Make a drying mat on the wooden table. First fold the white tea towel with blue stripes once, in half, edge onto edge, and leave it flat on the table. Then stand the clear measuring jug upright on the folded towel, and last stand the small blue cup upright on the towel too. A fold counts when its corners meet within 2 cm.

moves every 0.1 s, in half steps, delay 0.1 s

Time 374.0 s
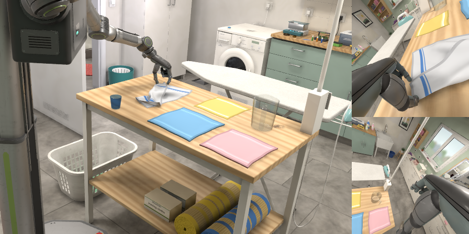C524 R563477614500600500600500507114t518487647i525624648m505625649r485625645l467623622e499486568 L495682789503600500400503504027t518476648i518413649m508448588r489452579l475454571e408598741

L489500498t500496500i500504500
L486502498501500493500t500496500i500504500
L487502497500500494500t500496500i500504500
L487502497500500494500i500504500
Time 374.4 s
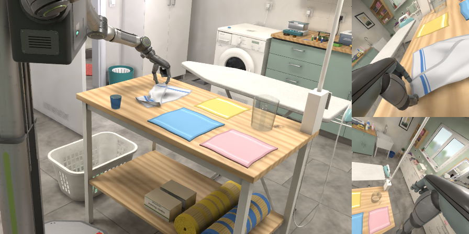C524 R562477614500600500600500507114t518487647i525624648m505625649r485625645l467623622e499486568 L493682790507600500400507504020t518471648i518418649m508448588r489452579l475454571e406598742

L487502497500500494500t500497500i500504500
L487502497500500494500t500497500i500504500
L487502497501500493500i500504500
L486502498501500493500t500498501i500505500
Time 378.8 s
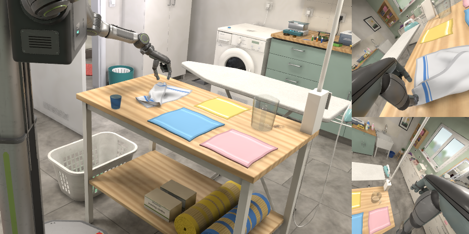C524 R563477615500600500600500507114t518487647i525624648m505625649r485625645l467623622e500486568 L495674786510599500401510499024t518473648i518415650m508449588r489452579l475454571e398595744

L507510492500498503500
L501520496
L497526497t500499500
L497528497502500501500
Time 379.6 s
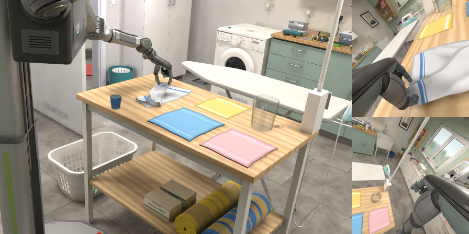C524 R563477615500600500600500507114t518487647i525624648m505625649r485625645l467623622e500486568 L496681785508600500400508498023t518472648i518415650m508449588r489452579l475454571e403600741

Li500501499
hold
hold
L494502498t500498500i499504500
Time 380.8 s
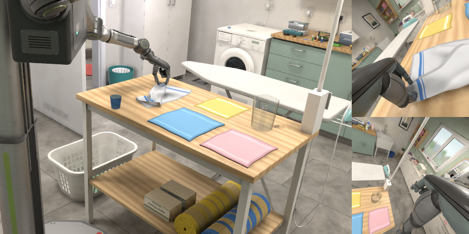C524 R563477614500600500600500507114t518487647i525624648m505625649r485625645l467623622e499486568 L494681785511599500401511498009t518463648i519426649m508448588r489452579l475454571e399599741

L486504498499500492500t499497500i500505500
L487504497501500493500t499497500i500505500
L487504497t500497500i501506500
L490504496500500497500i501506500
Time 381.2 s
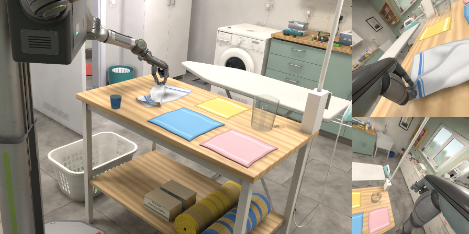C524 R563477614500600500600500507114t518487647i525624648m505625649r485625645l467623622e499486568 L492682785515599500401515498000t518458647i519432650m508448588r489452579l475454571e396599741

Lt500498501i501506500
Li501507499
Lt499497501i501508498
Lt499495500i500504499
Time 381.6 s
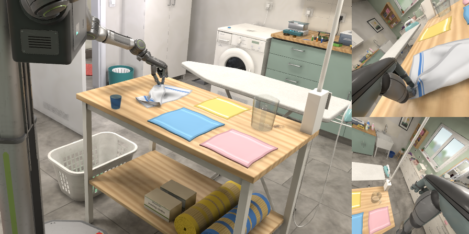C524 R563477614500600500600500507114t518487647i525624648m505625649r485625645l467623622e499486568 L492681785516599500401516498000t518455648i519435650m508448588r489452579l475454571e396599741

Lt500493498i501510497
Lt502478491i505525490m500500497r500499497l500500498
Lt504465483i508538480m500500496r500500496l501500497
L497504497t505461480i509542476m500500496
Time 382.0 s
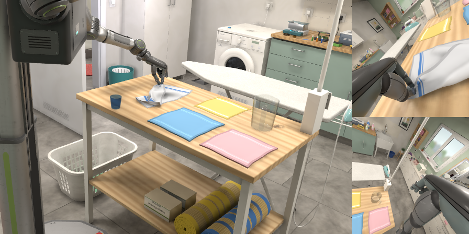C524 R563477614500600500600500507114t518487647i525624648m505625649r485625645l467623622e499486568 L492682785516599500401516498000t518451647i520440649m508448586r489452576l475454569e396599741

Lm500500496r500500497l501499497
Lm500500496r500500497l501499497
Li508538478m500500496r500500497
Lm500500496r500500497l500500497
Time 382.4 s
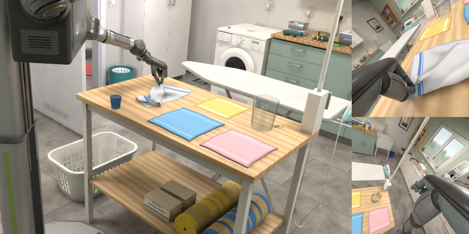C524 R563477614500600500600500507114t518487647i525624648m505625649r485625645l467623622e499486568 L492682785516599500401516498000t517451647i520441649m508448580r489452573l476453565e396600741

Lm500500496r499499497
L497498497m500500497r499499497l500500497
L497492497m500499497r500499497l500499498
L497484497
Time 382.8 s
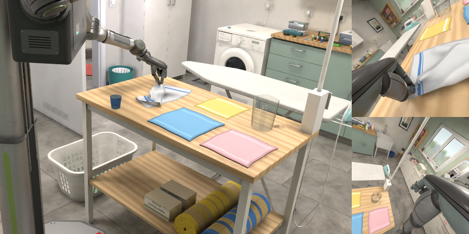C524 R563477615500600500600500507114t518487647i525624648m505625649r485625645l467623622e499486568 L492682785516599500401516498000t517451647i520440649m508448576r488451569l475452562e396599741

L500476497m500498498r500499498l500499499
L501470496r499498499l500499499
L504466495r499498499l500499499
L507468495
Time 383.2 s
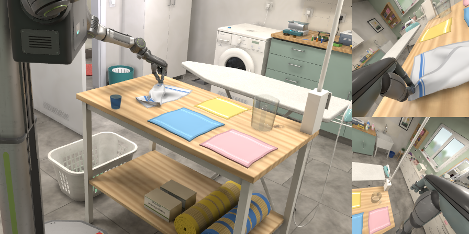C524 R563477615500600500600500507114t518487647i525624648m505625649r485625645l467623622e500486568 L492678785516599500401516498000t517451647i520440649m508446574r488450567l474451561e394597742

L510470495r500499499
L510478495
hold
Li508537479
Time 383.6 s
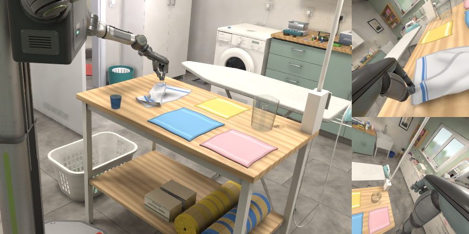C524 R563477615500600500600500507114t518487647i525624648m505625649r485625645l467623622e500486568 L494674785516599500401516498000t517451647i520440649m508446574r488449567l474451560e394595743

hold
Lt505468484i507533482m500500499r500499498l500499499
L497496497t504475488i506527487m500499497
Lt503483491i504519491m500500499r500500499l500500499
L498496499500502503500t501508499i501494500m500502506r500501502l500501502
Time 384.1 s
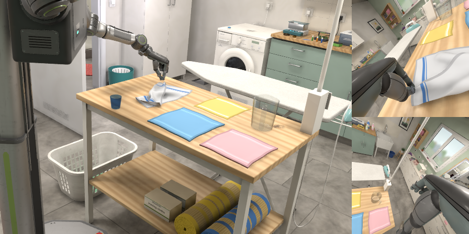C524 R563477615500600500600500507114t518487647i525624648m505625649r485625645l467623622e500486568 L494674785516599500401516498000t517451647i520440649m508445572r488448565l474450559e394595743

L498496499502504504500t500530501i499470503m500502509r500503507l501503506
L500496500502506504500t500539501i499463502m500501509r500503512l501503510
L498498499502506504500t500529501i499470501l501502508
L500498497499506504500t500512499i499485498m499500507
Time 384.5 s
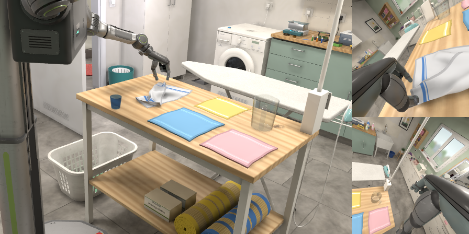C524 R563477615500600500600500507114t518487647i525624648m505625649r485625645l467623622e500486568 L494674785513599500401513501042t518487648i519406651m508448583r488452576l474453569e395595744

L500496497500506506500t500502500r500500502l500500502
L501496498500508506500t500499500i499498499
L500498500501508508500
L500498500501510508500i500501500l501500501
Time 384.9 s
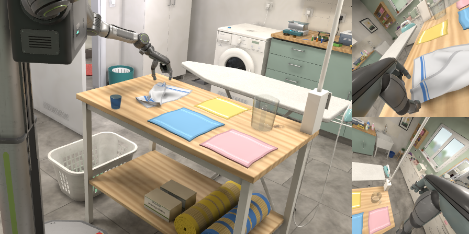C524 R563477615500600500600500507114t518487647i525624648m505625649r485625645l467623622e500486568 L494674785509600500401509505046t518488647i518400650m507448588r488452578l474453570e398595744

L501498498501508508500
L498498499500508506500t500499501i500501500
L498496499500506506500
L498496499502506504500i500501499
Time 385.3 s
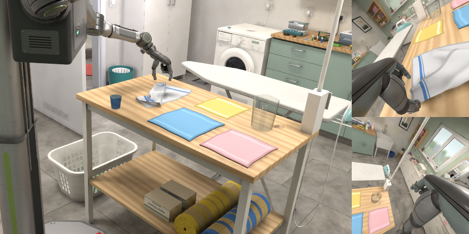C524 R563477615500600500600500507114t518487647i525624648m505625649r485625645l467623622e500486568 L494675786505600499401505510045t518487648i518401650m507448588r488452578l475453571e402595744

L498496499502504504500t500499500
L498498499500504503500i500501500
L500500497500504503500
L500504497
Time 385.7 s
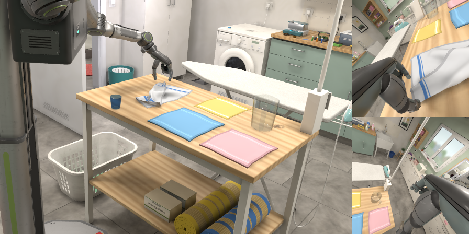C524 R563477615500600500600500507114t518487647i525624648m505625649r485625645l467623622e500486568 L494675786503600500401503513044t518486648i518402649m507448588r488452578l475453571e403595744

L497506497
L497508497
L497508497
L497508497
